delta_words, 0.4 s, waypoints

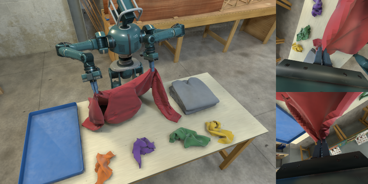R -257 714 729, 22 78 -59, 97 -21 9, 4. L 101 712 951, 13 93 -33, -54 35 76, 4. Base. Camera 1938, 0 70 71, 100 0 0

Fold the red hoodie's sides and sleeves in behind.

R left 6 up 82 away 37 tipnear 4 cw 2 tipright 3 close 4 L right 16 up 78 away 10 tipnear 7 cw 5 tipright 5 close 3 B501500500
